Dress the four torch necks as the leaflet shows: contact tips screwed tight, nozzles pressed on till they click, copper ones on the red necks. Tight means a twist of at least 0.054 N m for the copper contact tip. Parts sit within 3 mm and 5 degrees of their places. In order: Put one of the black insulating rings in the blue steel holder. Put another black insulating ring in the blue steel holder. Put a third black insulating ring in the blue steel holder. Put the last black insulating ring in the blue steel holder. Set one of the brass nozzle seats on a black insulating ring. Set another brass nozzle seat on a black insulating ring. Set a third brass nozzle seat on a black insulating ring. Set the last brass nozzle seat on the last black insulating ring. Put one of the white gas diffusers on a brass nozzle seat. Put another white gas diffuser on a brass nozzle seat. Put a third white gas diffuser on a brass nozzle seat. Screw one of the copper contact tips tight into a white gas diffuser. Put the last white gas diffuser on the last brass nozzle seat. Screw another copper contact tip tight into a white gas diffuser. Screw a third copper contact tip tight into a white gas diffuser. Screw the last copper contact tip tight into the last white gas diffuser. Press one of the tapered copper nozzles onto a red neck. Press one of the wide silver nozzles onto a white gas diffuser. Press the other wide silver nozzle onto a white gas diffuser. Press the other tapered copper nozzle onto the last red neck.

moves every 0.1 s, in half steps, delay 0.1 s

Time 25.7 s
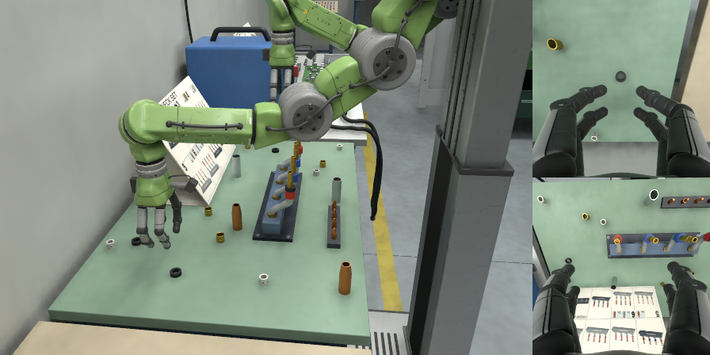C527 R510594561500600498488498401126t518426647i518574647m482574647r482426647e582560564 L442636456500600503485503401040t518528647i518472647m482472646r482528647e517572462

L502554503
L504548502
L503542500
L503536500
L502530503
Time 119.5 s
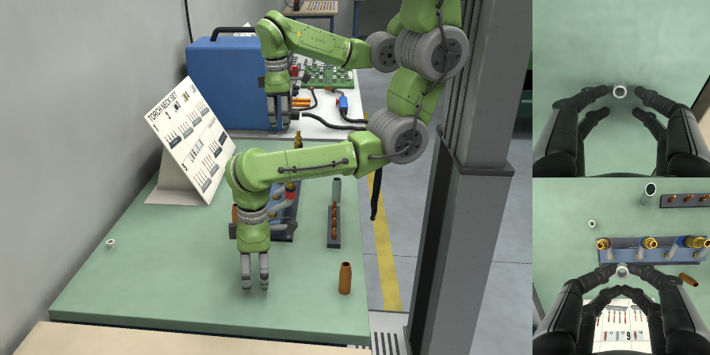C527 R509610552507600498488499401012t518488647i518516646m482505646r482494646e579564564 L491655447498600503506503400035t518525646i518474647m482475647r482525647e564586466

R516500457t500506497i500491497m500492496r500509496 L503500500
R515500463t500504498i500494498m500494497r500506497
R513506469m500494497
R510510476t500505498
R505514487
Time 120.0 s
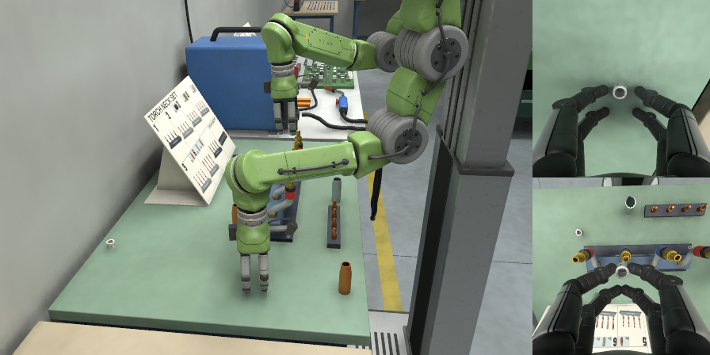C527 R512611541507600498488499401013t518487646i518516646m482506646r482494646e580566564 L491656447498600503506503400035t518525646i518474647m482475647r482525647e564586466

R502512496
R503510500
R503506500
R503506500
R503504500
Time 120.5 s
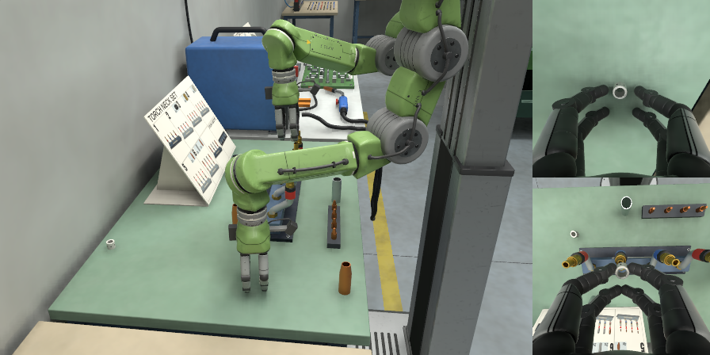C527 R513614540507600498488499401013t518487646i518516646m482506646r482494646e580568564 L491656447498600503506503400035t518525646i518474647m482475647r482525647e564586466

R503502500
R503502500
hold
R503502500
hold
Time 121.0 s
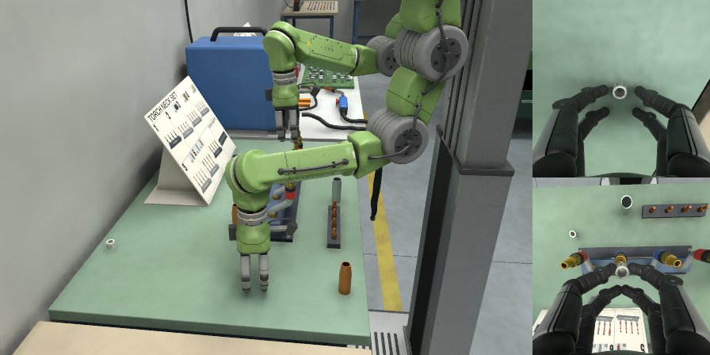C527 R513614540507600498488498401013t518487646i518516646m482506646r482494646e580569564 L491656447498600503506503400035t518525646i518474647m482475647r482525647e564586466

hold
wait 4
R502500503
hold
R503498500
hold
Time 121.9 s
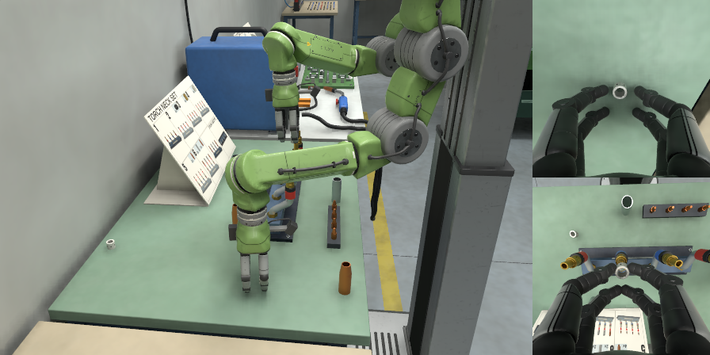C527 R513615540507600498488498401013t518487646i518516646m482506646r482494646e581569564 L491656447498600503506503400035t518525646i518474647m482475647r482525647e564586466

hold
R503500500
R506500501
R508500501
hold
R506498501
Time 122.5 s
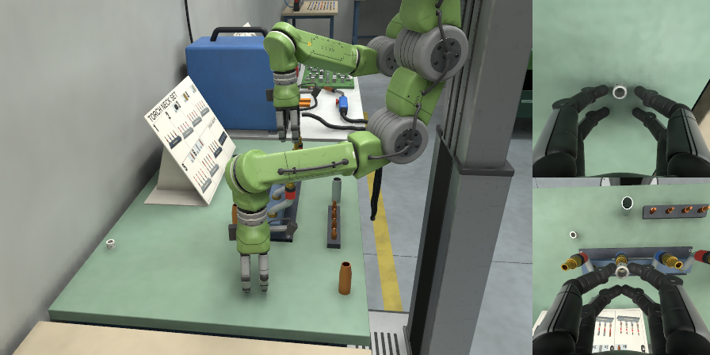C527 R514615540507600498488498401013t518487646i518516646m482506646r482494646e581569565 L491656447498600503506503400035t518525646i518474647m482475647r482525647e564586466

hold
R503500500
hold
R503500500
hold
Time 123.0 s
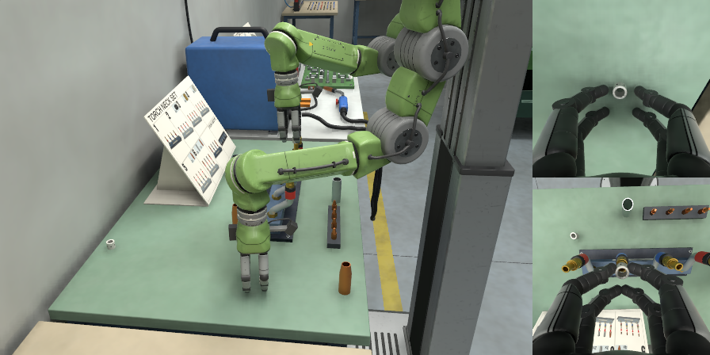C527 R514615540507600498488498401013t518487646i518516646m482506646r482494646e582569565 L491656447498600503506503400035t518525646i518474647m482475647r482525647e564586466

hold
R501500502
R501502502
R501506502
R501508502
R502510503
R504510502
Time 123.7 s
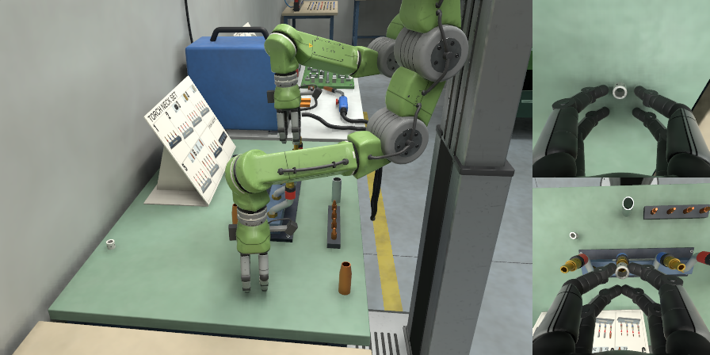C527 R514616540507600498488498401013t518487646i518516646m482506646r482494646e582570565 L491656447498600503506503400035t518525646i518474647m482475647r482525647e564586466

R503510500
R503510500
R503510500
R503506500
R503506500
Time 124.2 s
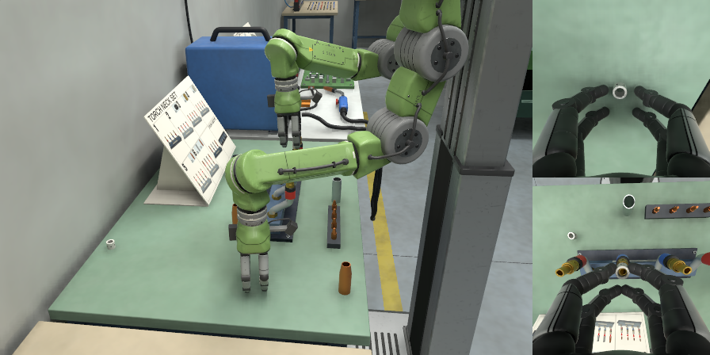C527 R514619541507600498488499401013t518487646i518517646m482506646r482494646e582571565 L491656447498600503506503400035t518525646i518474647m482475647r482525647e564586466

R501506502
hold
R503500500
Rt500506498i500491498m500492497r500508497
Rt500505498i500493498m500494497r500507497
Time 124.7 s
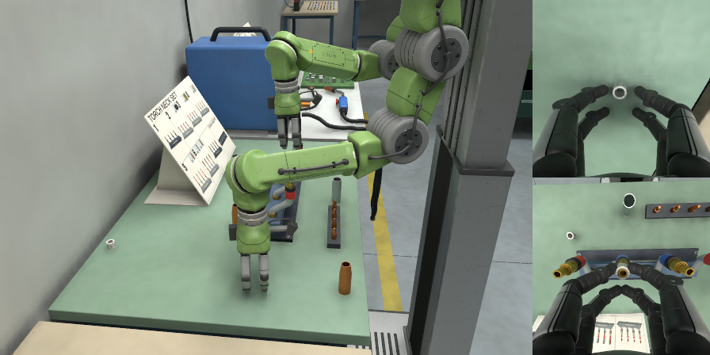C527 R514620541507600498488498401013t518488646i518516646m482506646r482494646e582571565 L491656447498600503506503400035t518525646i518474647m482475647r482525647e564586466

Rt500503499i500495499m500495498r500505498 Lt500498501i500504500m500503500r500497500
Rt500501499i500498499m500498499r500502499 Lt500496501i500506500m500505500r500495500
Rt500499500i500501500m500501500r500499500 Lt500496500m500505500r500495500
Rt500499500i500501500m500501500r500499500 Lt500494500i500506500m500505500r500495500
Rt500498500i500502500m500502500r500498500 Lt500494500i500506500m500505500r500495500
Rt500497500i500503500m500502500r500497500 Lt500495500i500506500m500505500r500495500
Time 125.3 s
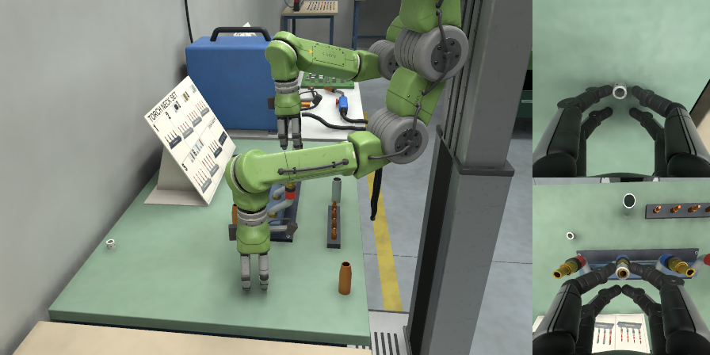C527 R514620541507600498488498401016t518486646i518518646m482508646r482492646e582571565 L491656447498600503506503400020t518518647i518482647m482481647r482519647e564586466

Rt500494500i500506500m500507500r500492500 Lt500494500i500506500m500505500r500495500
Rt500490500i500510500m500515500r500485500 Lt500499500i500501500m500505500r500494500
Rt500492500i500508500m500515500r500486500 Li500501499m500505500r500494500
Ri500504500 Lm500505500r500494500
Ri500499500 Lt500499499m500505500r500494500
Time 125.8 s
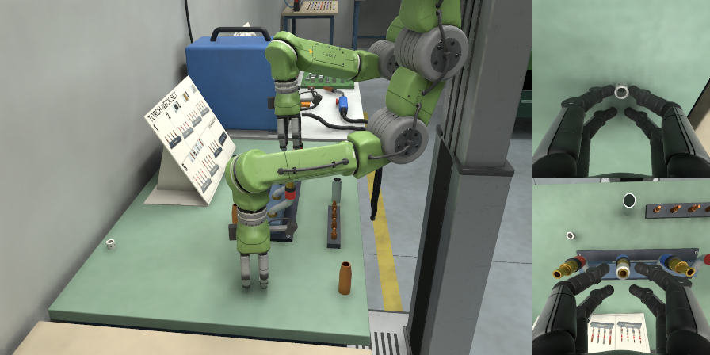C527 R514620541507600498488498401036t518476646i518528646m482523646r482478646e582571565 L491656447498600503506503400017t518517647i518484647m482488647r482511647e564586466

Ri500497500 Lm500505500r500494500
Lm500505500r500495500
Lm500501499r500498499
Lt500494498i500508497m500506497r500493496
Lt500490496i500514494m500512493r500487493
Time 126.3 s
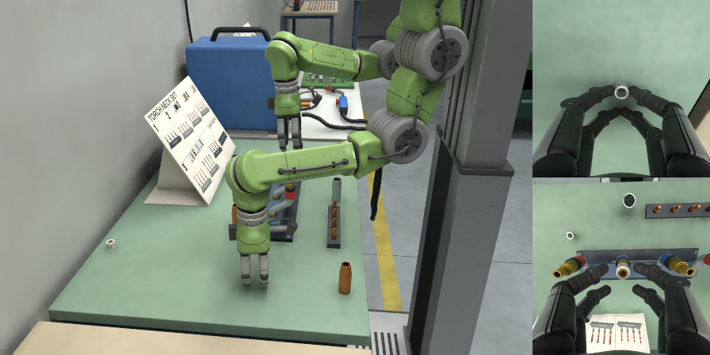C527 R514620541507600498488498401033t518475646i518525646m482524646r482476646e582571565 L491656447498600503506503400016t518516647i518484647m482492646r482506646e564586466

Lt500487495i500518493m500516492r500484492
hold
Lt500489496
hold
hold
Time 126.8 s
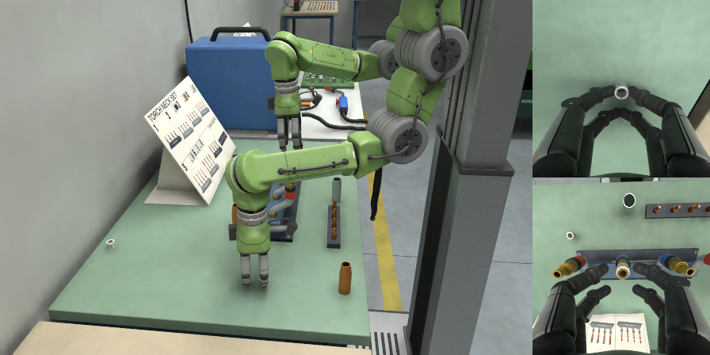C527 R514620541507600498488498401033t518475646i518525646m482524646r482476646e582571565 L491656447498600503506503400013t518515646i518485646m482493645r482504646e564586466

hold
hold
R503488500 L502492499
R503478500 L503484500
R503470500 L504476502
R504468502500502500500 L504472502
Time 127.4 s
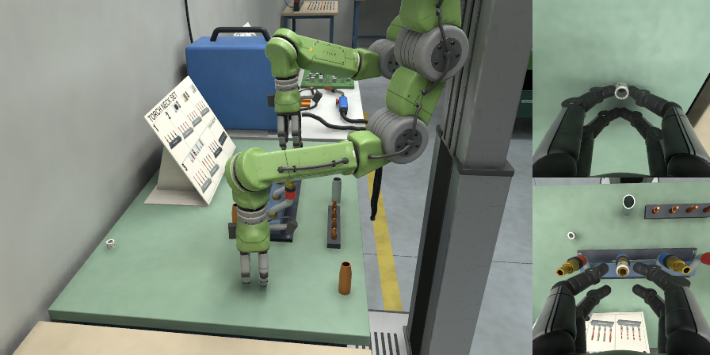C527 R514617541507600497488498401033t518475646i518525646m482524646r482476646e582570565 L491654447498600503506503400013t518515646i518486646m482493645r482504646e564586466

R510468510501510502500 L504466502
R516470520501520502500 L501458502
R519480528504528502500 L502454506
R519492531505532504500 L502452513
R518500529505534504500 L500452522
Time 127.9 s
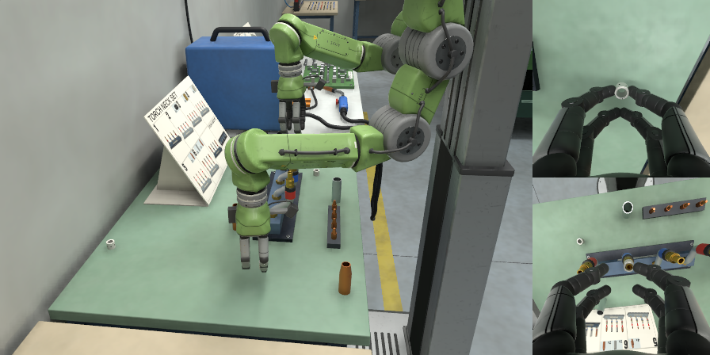C527 R517610545505600498471500404033t518475646i518525646m482525646r482476646e587568566 L491643448498600502506503400013t518515646i518486646m482493645r482504646e565585466

R517502525505536504500 L501454529502502499500
R517502525506536501500 L499454540502504499500
R515500526506536501500 L499456552499506498500
R514500524505536504500 L501454560499508498500
R516502523505536504500 L501450565502508499500
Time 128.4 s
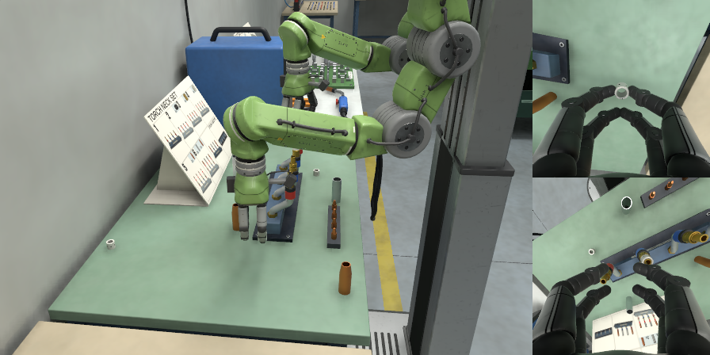C527 R520610553502600501441502419033t518475646i518525646m482525646r482476646e593570567 L490630458498600502502502400013t518515646i518486646m482493645r482504646e565583466

R518500522505534504500 L501448565502510499500
R518500522505534504500e521498502 L500446566502510499500e490478502
R516500523505536504500 L503448564502510499500
R516498523505536504500 L509452562502510499500
R516500523505534504500 L517460559500508500500e502476503
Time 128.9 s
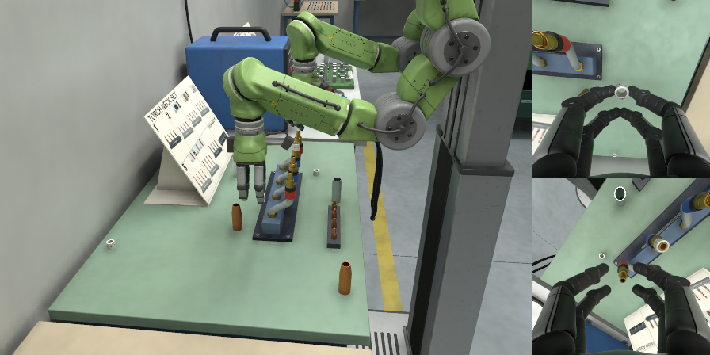C527 R524611559499600506417502444033t518475646i518525646m482525646r482476646e598570567 L491616476498600502493502400013t518515646i518486646m482493645r482504646e563577467

R516502523505534504500 L522468556500506500500e510472500
R517500525505536504500 L530476550503504500500e519472496
R517500525507536503500 L538484544503504500500e523476494
R517502525507534503500 L541492537502502499500
R518500526505534504500 L539496531
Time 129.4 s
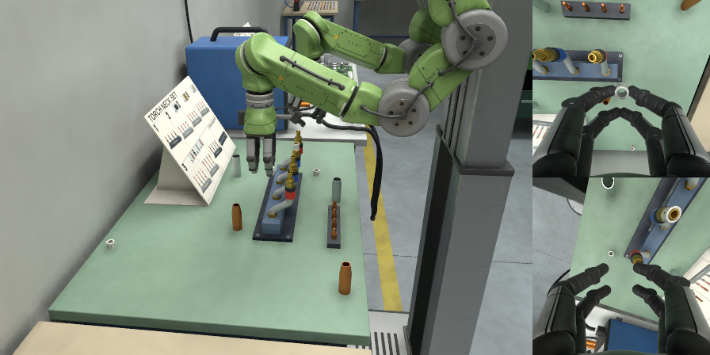C527 R528611566498599511403501474033t518475646i518525646m482525646r482476646e603571566 L498609490498600503488502401013t518515646i518486646m482493645r482504646e568571466

R519500531505536504500 L535498526
R521504534504534502500 L532500522
R526516541504526502500 L527504518
R529534541504516502500 L522508514
R519558528503508500500 L513510508
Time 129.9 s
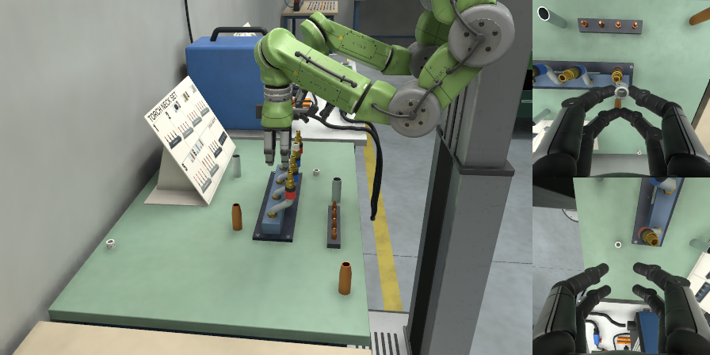C527 R534614577499599515400499503033t518475646i518525646m482525646r482476646e609573562 L506610497498600503488503401013t518515646i518486646m482493645r482504646e572572464

R507574510 L505510504
R502578499 L501508502
R501574494 L500508500
R503568498 L500506500
R504564499 L501504502
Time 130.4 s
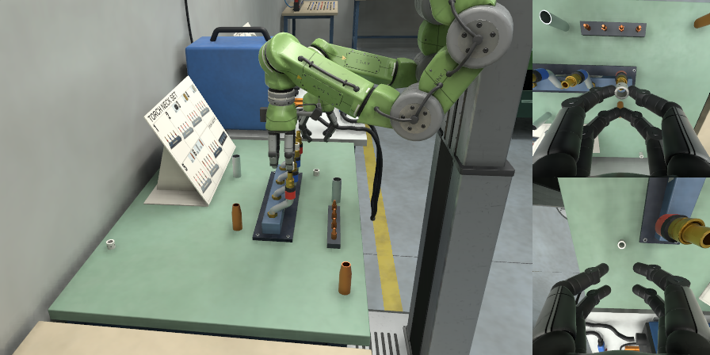C527 R536633579500599515400499505033t518475646i518525646m482525646r482476646e612578561 L508612498499600503489503401013t518515646i518486646m482493645r482504646e573574464

R503558500 L503502500
R500552500
R499546498
R500540500 L500502500
R500536500
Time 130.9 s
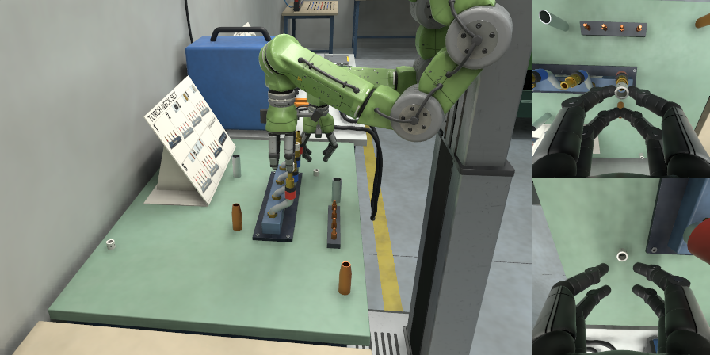C527 R536648579500599515400499505033t518475646i518525646m482525646r482476646e612580561 L508613498499600503488503401013t518515646i518486646m482493645r482504646e573574464

R502532499
R500524500
R501518502
R501512502
R500510500
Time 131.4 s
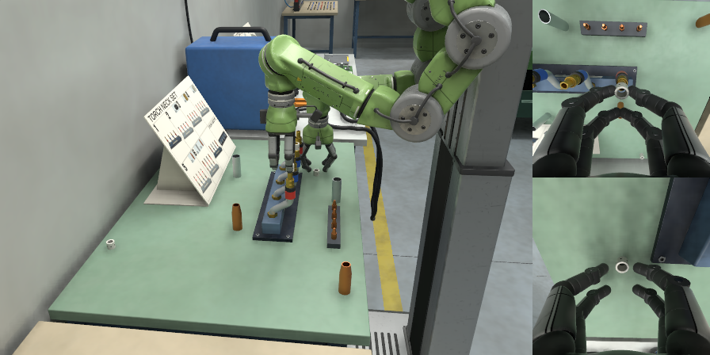C527 R536655579500599515400499505033t518475646i518525646m482525646r482476646e611581561 L508613498499600503488503401013t518515646i518486646m482493645r482504646e573574464

hold
R499502498
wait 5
R500500500
hold
hold
L499502498
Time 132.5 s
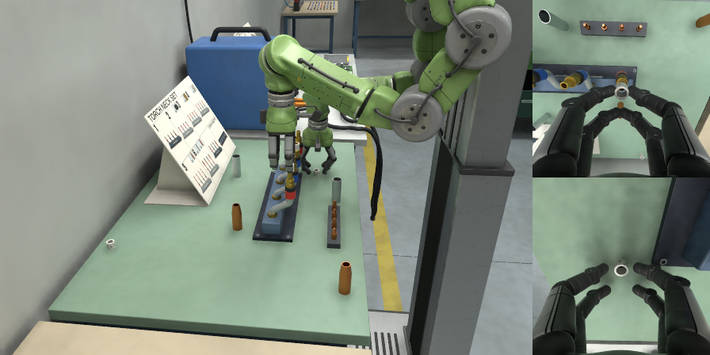C527 R535657579499599515400499505033t518475646i518525646m482525646r482476646e611581561 L508613498499600503488503401013t518515646i518486646m482493645r482504646e573574464

L499506498
L500508500
L500506500
L501508502
L501508502
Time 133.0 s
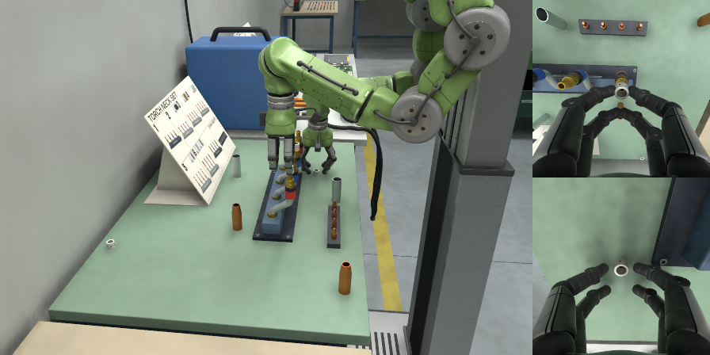C527 R535657579499599515400499505033t518475646i518525646m482525646r482476646e611581561 L507615498499600503489503401013t518515646i518486646m482493645r482504646e573575464

L503510500
L503510500t500488495i500515494r500486493
L502510499
L502508499
L502508499
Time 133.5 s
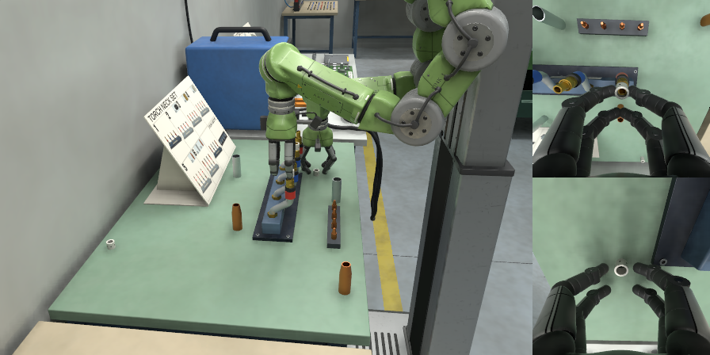C527 R535657579499599515400499505033t518475646i518525646m482525646r482476646e611581561 L508617498499600503488503401013t518515646i518486646m482493645r482504646e574576463

L502506499
L502504499
hold
hold
Lt500491497i500512496m500511495r500489495
Lt500497499i500504499m500504499r500496499
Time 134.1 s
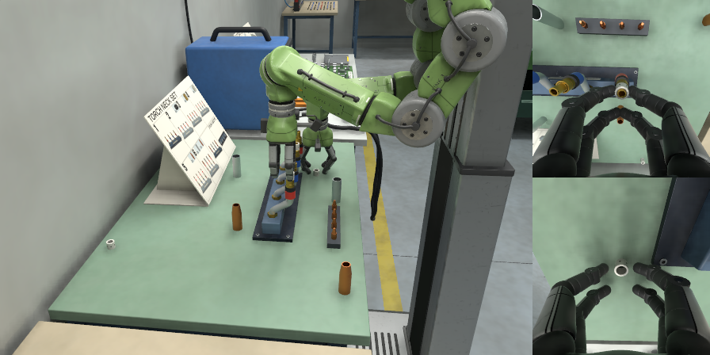C527 R535657579499599515400499505033t518475646i518525646m482525646r482476646e611581561 L508619498499600503488503401013t518515646i518486646m482493645r482504646e574576463

Lt500501500i500499500m500499500r500501500
Lt500501500i500499500m500499500r500501500
Lt500502500i500498500m500498500r500502500
Lt500502500i500498500m500498500r500502500
Lt500506500i500495500m500493500r500507500
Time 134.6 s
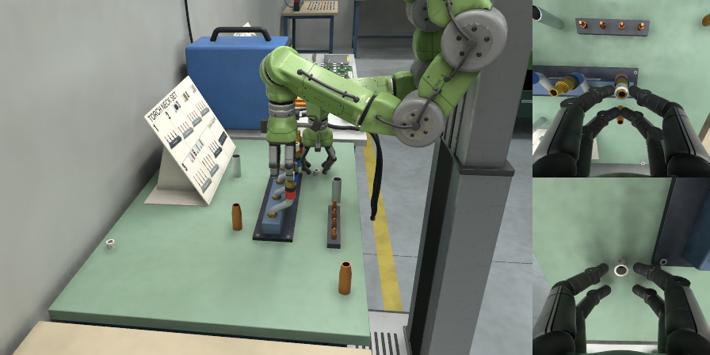C527 R535657579499599515400499505033t518475646i518525646m482525646r482476646e611581561 L508619498499600503489503401018t518517647i518483647m482491646r482507646e574577463

Lt500510500i500490500m500485500r500517500
Lt500507500i500493500r500516500
Lt500503500
hold
Lt500499500m500498501r500503501
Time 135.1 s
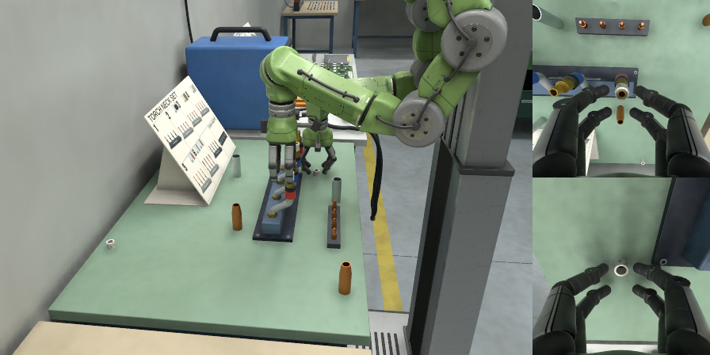C527 R535657579499599515400499505033t518475646i518525646m482525646r482476646e611581561 L508619498499600503489503401035t518526647i518475647m482477646r482523646e574577463

hold
R499498498 Lr500501500
Rt500502500i500498500m500498500r500502500
Rt500504500i500496500m500496500r500504500
Rt500504500
Rt500504500i500496500m500496500r500504500
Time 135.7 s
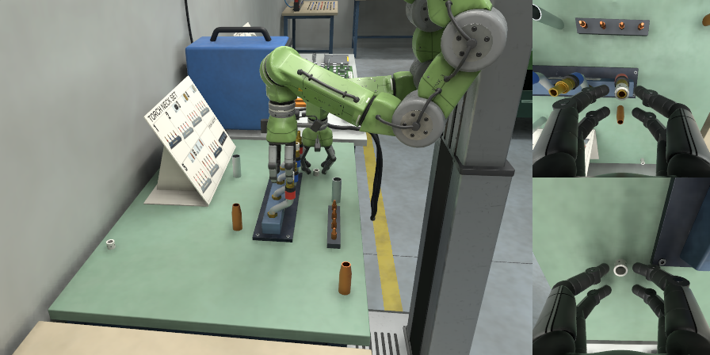C527 R535656579499599515400499505028t518478646i518522646m482522646r482478646e611581561 L508619498499600503489503401034t518525647i518475647m482475647r482525646e574577463

Rt500504500i500496500m500496500r500504500
Rt500504500i500496500m500496500
Rt500504500i500496500m500496500r500504500
Rt500504500i500496500m500496500r500504500
Rt500504500i500496500m500496500
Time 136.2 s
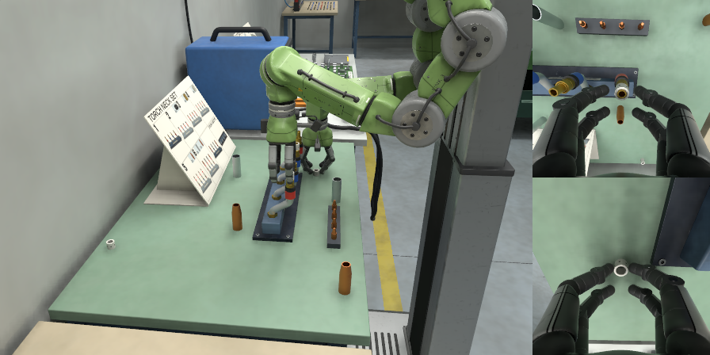C527 R535656579499599515400499505017t518484646i518517646m482517646r482483646e611581561 L508619498499600503488503401034t518525647i518475647m482475647r482525646e574577463

Rt500499500i500501500m500496500r500504500
Rm500496501r500504501
Rm500496501
Rm500495500r500504500
Rm500494500r500506500
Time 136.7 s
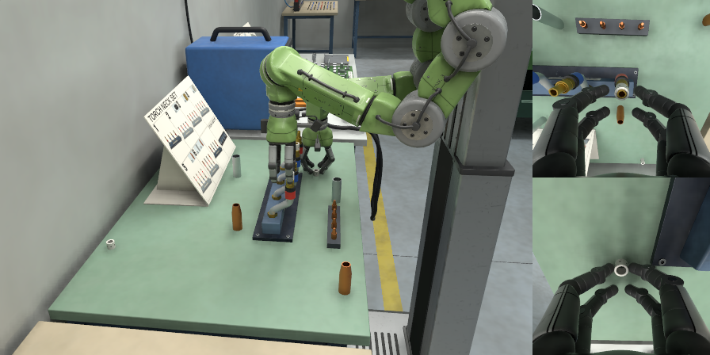C527 R535656579499599515400499505019t518483647i518518646m482511647r482488647e611581561 L508619498499600503489503401034t518525647i518475647m482475647r482525646e574577463

Rm500494499
Rm500495500r500505500
Rt500504499i500495499m500495498r500504498
Rt500508497i500489496m500490494r500510494
Rt500504500i500496500m500498499r500503499
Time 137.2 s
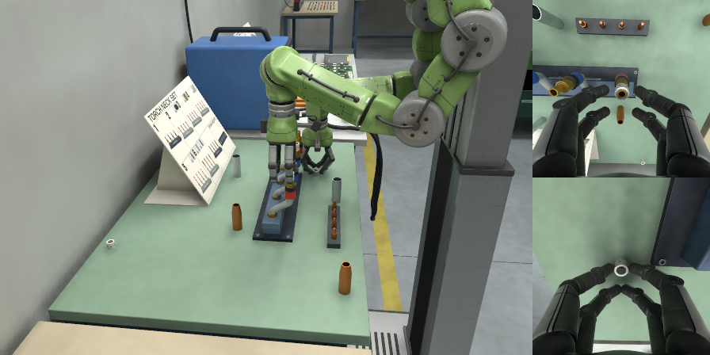C527 R535656579499599515400499505016t518484646i518517646m482506647r482493647e611581561 L508619498499600503488503401034t518525647i518475647m482475647r482525646e574577463

Rt500502499i500496499m500494498r500506498
Rt500506498i500490497m500488496r500512496
R500498500t500510495i500484493m500482491r500518491 L500498500
R500490500 L500490500
R500482497t500511496i500484494m500482491r500518491 L501480502
